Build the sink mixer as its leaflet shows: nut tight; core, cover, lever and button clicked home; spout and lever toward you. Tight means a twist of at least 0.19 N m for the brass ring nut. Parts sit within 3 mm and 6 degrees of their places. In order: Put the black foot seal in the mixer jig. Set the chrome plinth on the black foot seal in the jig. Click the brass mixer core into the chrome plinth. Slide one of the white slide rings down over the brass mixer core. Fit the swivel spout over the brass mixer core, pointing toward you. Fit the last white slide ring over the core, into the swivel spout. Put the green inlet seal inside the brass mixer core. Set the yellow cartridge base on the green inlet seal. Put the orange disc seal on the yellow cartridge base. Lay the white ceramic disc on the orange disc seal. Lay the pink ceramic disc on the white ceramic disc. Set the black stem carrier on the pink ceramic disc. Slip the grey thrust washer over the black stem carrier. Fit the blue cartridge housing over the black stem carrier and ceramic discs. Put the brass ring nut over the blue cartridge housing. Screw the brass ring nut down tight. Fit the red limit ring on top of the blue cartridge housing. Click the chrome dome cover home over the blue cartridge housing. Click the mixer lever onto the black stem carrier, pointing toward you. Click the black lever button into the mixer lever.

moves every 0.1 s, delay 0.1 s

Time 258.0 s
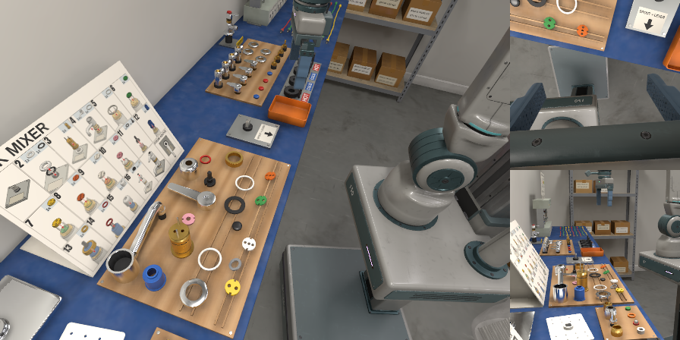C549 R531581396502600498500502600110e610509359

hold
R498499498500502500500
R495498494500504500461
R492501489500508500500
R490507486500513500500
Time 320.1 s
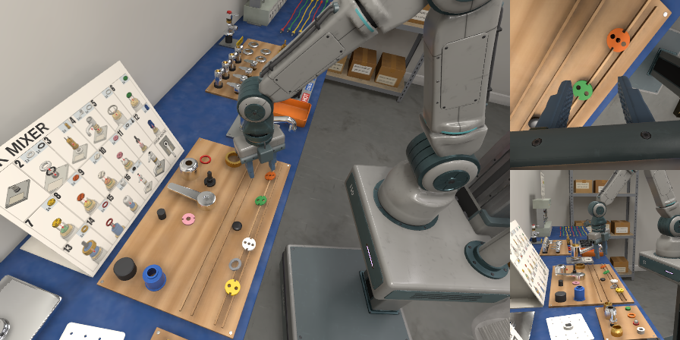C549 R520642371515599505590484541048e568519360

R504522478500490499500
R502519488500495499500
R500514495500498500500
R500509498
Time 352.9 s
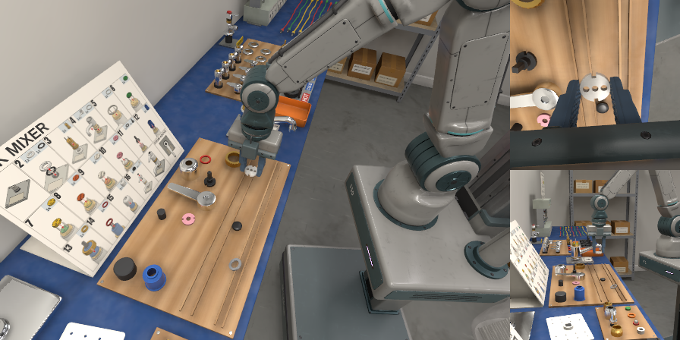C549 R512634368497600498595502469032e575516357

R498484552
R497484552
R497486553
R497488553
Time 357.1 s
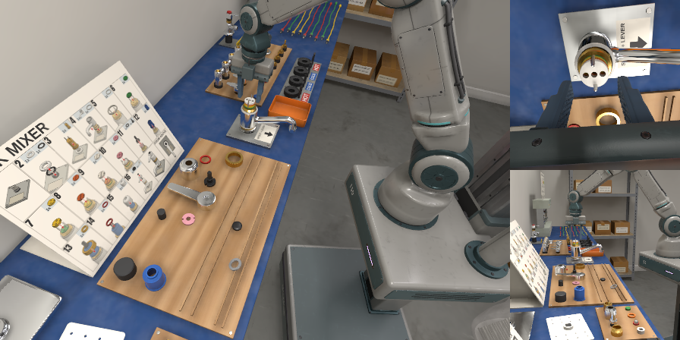C549 R508629433496600498594503467048e564526384

R483496453500508500500
R483502450500508499500
R482505450500509499500
R481507450500509500500
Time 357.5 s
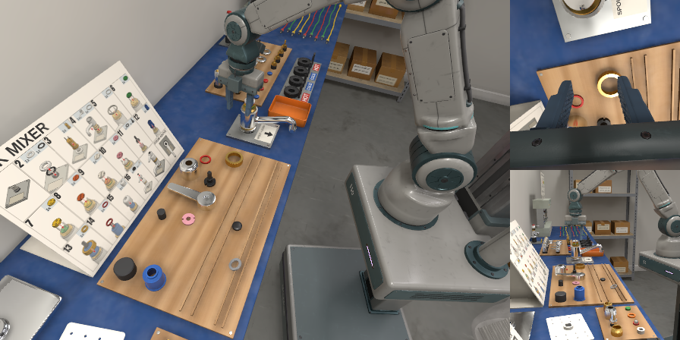C549 R499628409497600499589502455048e562524372

R482509450500509500500
R483510450500508500500
R482510450500508500500
R482512451499509500500
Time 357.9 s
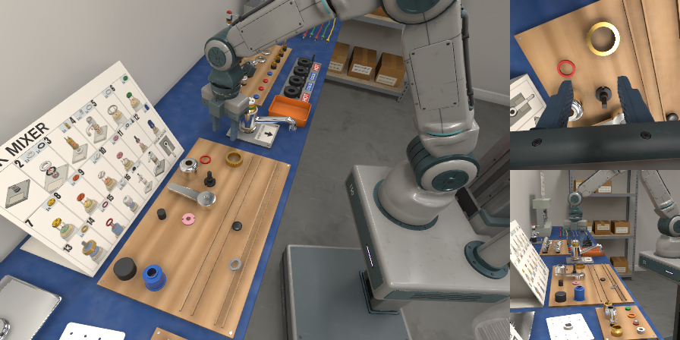C549 R492631390497600500583502445048e560524365

R482514452499509500500
R483515453500508500500e488509482
R483516452500508500500
R483517453500508500500
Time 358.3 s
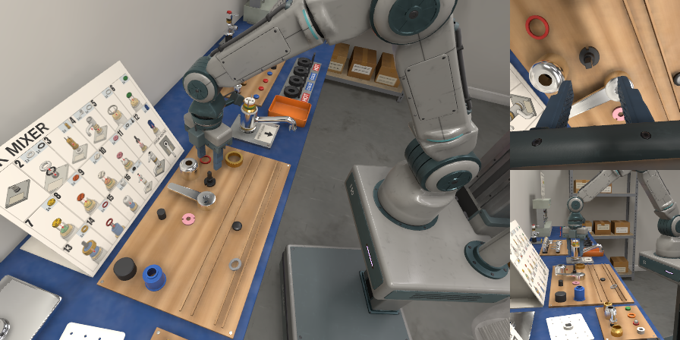C549 R483637370497600500576502435048e554528356

R483520454500508500500
R484523456499508501500
R486524461499508501500
R490523471500506500500
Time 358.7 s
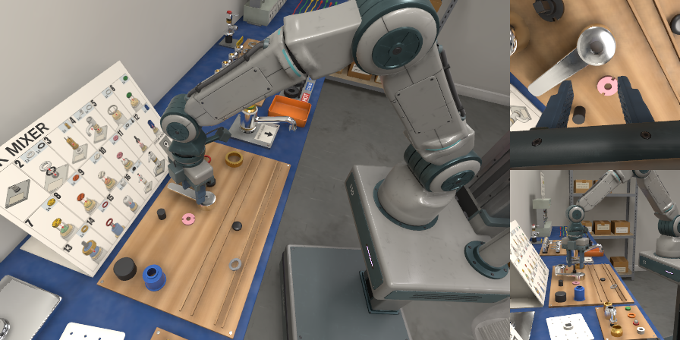C549 R476647350497600500567502426048e547535346

R494520483
R497515493
R499510498
R500506500
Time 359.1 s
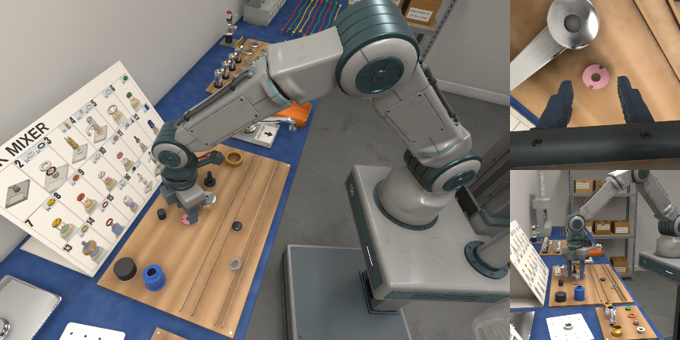C549 R473654344498600500564502423048e542541341

hold
hold
R501500500
hold
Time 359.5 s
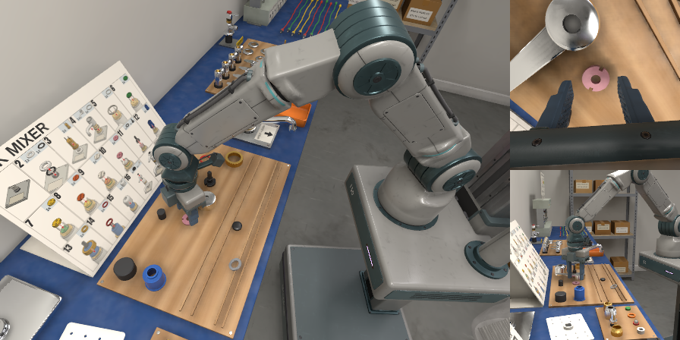C549 R473655344497600500564502423048e541542341

R500503500
R500507500
R500510500
R501510500
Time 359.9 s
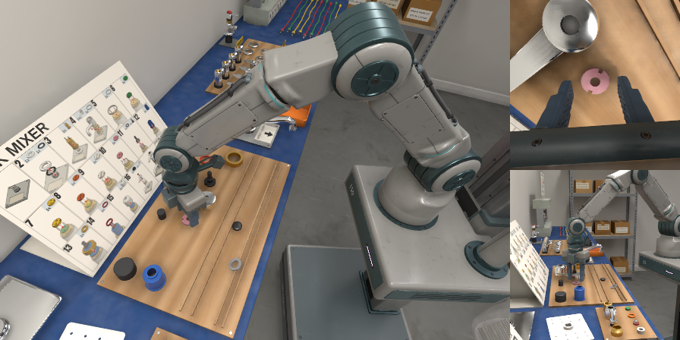C549 R473657343497600500564502423048e541542341

R501508501
R500506501
R500504500
hold
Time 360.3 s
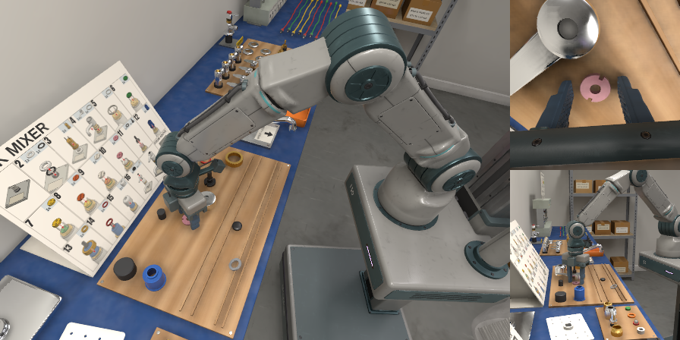C549 R473661344497600500564501423048e539544341

hold
R500499500500500500478
hold
hold
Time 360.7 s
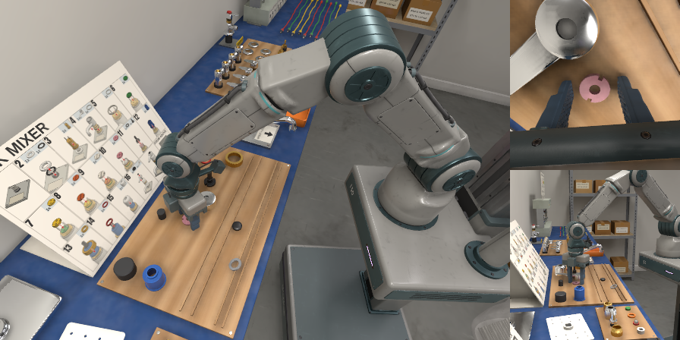C549 R473661344497600500564502423034e539544341

hold
R500499500
R500491500500500500493
R501482502500499500504
R504471511500496500500
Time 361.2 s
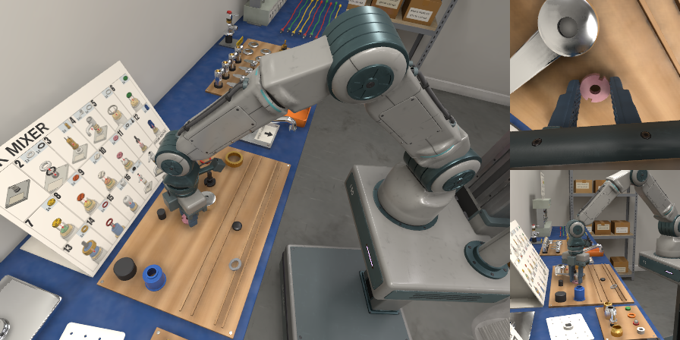C549 R473657344497600500565502424031e541542341

R508465523500492500500
R512464534500488500500
R516467540500486500500
R517471544500484500500
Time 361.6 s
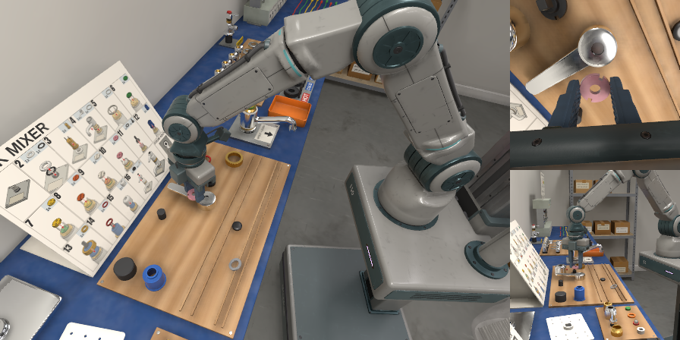C549 R478644354497600499574502433031e547535346

R517475546500483499500
R517478548500484499500
R517480549500484499500
R517481549500483500500
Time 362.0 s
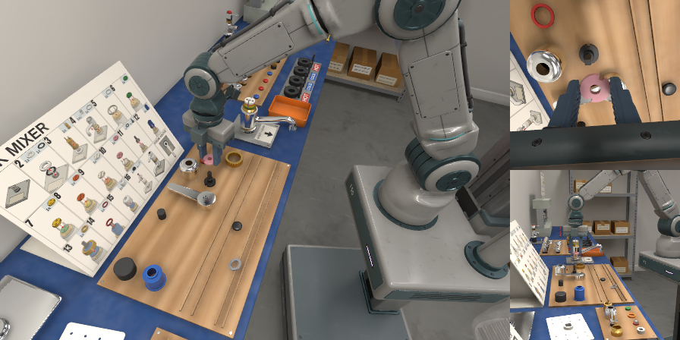C549 R486633375497600498588502453031e555527357

R517483550500483500500
R518484551500483500500
R519485551500483500500
R519487551501483500500e512496524
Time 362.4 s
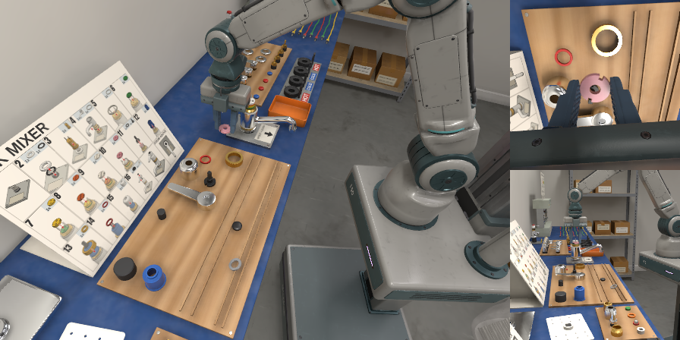C549 R495626397498600498597502477031e562523367

R518489552501483500500
R518491553500483500500
R518494552500483499500
R517499549500484500500
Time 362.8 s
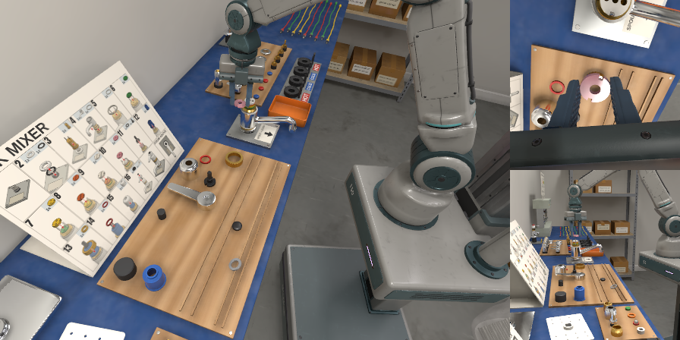C549 R504622420498600497600502502031e567522377

R516504545500485500500
R512510532501490500500
R506514518501495500500
R502513507
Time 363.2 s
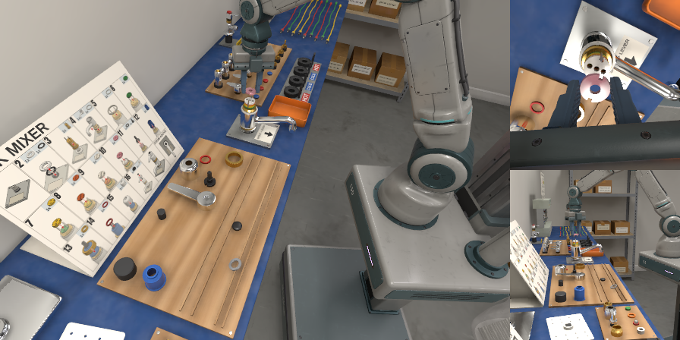C549 R510624437499600497598502521031e567524386

R501510502
hold
hold
hold
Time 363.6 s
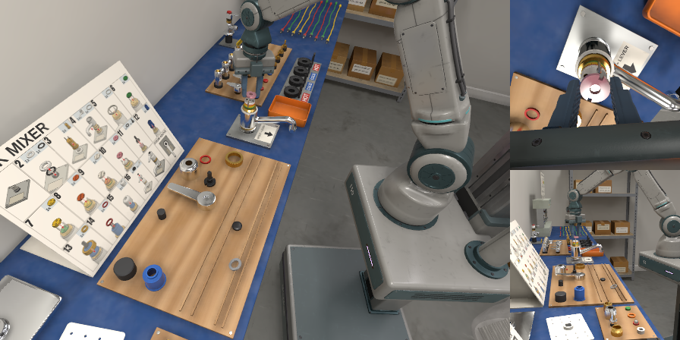C549 R510628438499600497598502521031e566526387

hold
R499500500
R499502500
R499504501499500500500
R500504501
R500504500
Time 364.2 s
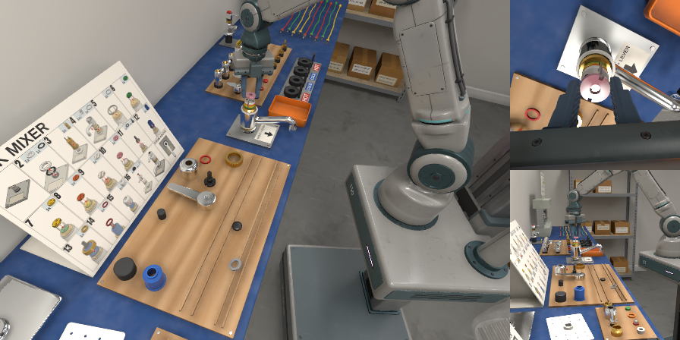C549 R510628438499600497598502521031e566526388

R500505499
R500505500
R500505500
R500504500
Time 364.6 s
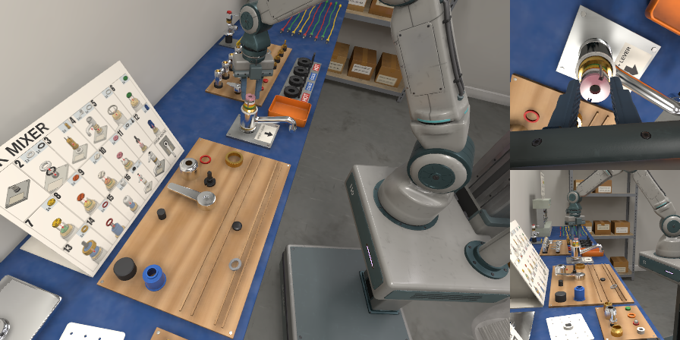C549 R510630438499600497598502521031e565527388

R500504500
R500503500
hold
hold
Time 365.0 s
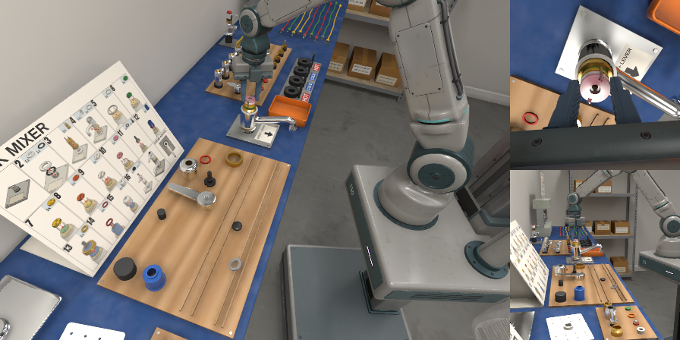C549 R510632438499600497598502521031e564527389

R500501500500500500514
R500501500500500500510
hold
hold
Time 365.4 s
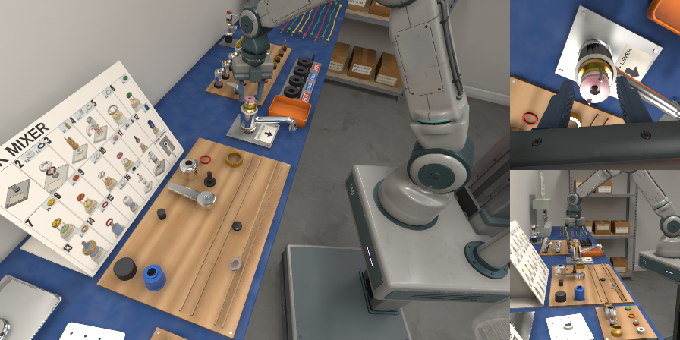C549 R510632438499600497598502521043e564527389

R500495499
R499488497
R495484486500500500507
R489487470
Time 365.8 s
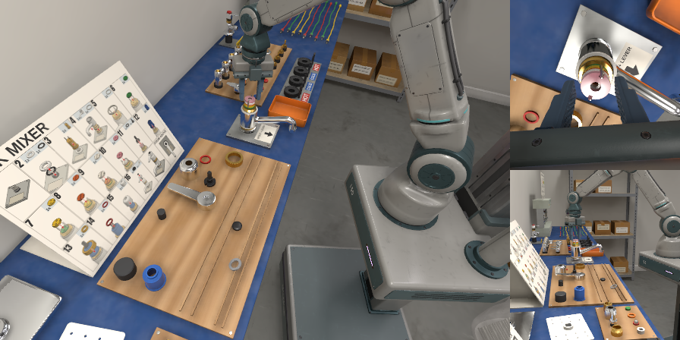C549 R510630438499600497598502521041e565526388

R483493457
R481498451
R481503450
R480506450
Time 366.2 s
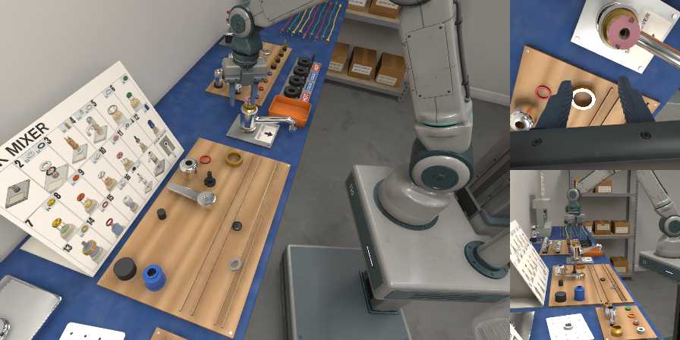C549 R503626421499600497598502521048e565524380

R480509450
R481511450
R482513451
R482516452500500500500
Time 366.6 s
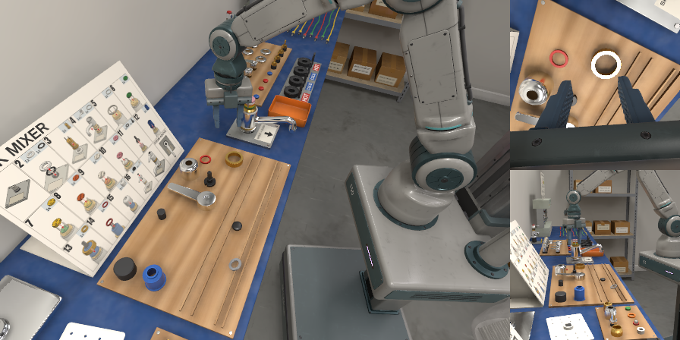C549 R494630400499600497598502521048e561524372

R483521456
R484524461
R489524471
R494521484
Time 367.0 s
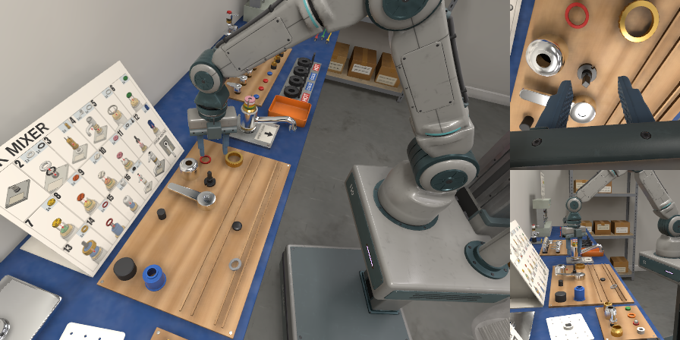C549 R487639381499600497598501521048e554528365

R498516494
R499512499
R500507500
hold
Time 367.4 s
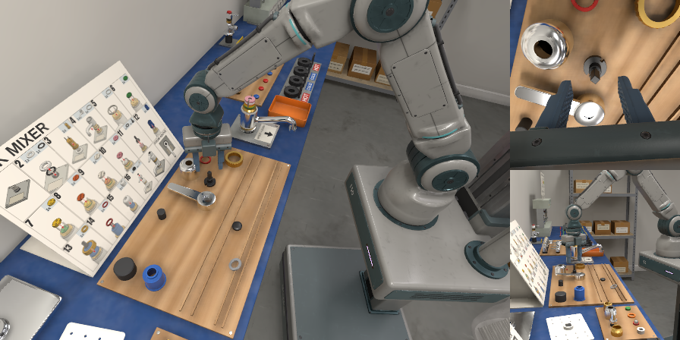C549 R485646377499600497598501521048e550532364

hold
hold
R500506500501501500500
R500513500
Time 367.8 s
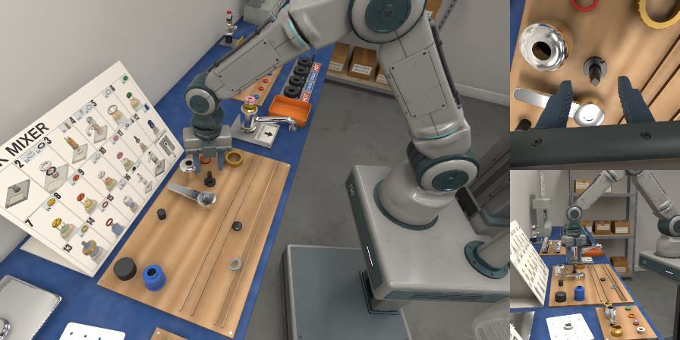C549 R485647377499600497598502521048e549532364

R500519500
R500522501
R500520500
R500516500e493507505
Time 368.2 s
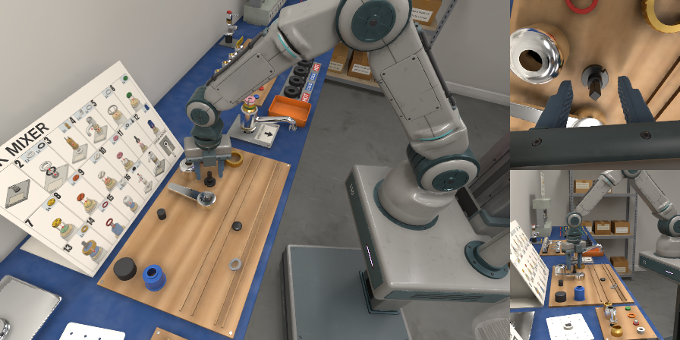C549 R485655377499600498598501520048e546535364

R501511500
R501508500
R500506499
R500505500
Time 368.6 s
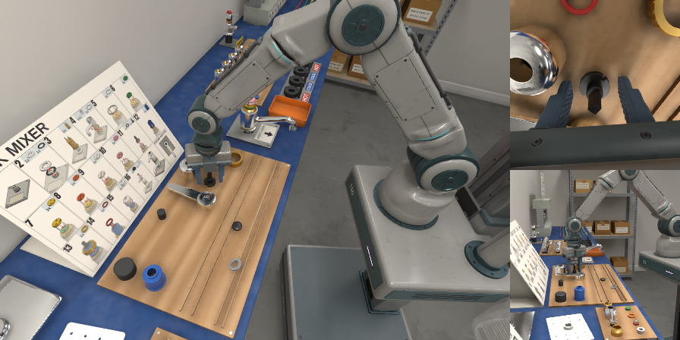C549 R485660377499600498598501520048e543538365

hold
hold
R500500500500500500477
hold
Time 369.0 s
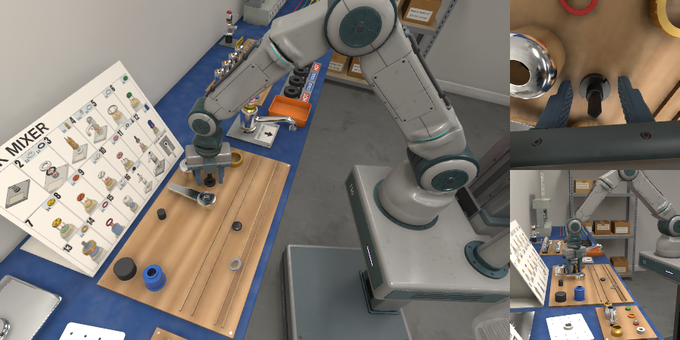C549 R485661377499600498598501520048e543538365

hold
hold
R500498500
R500491500500500500493
R500483500
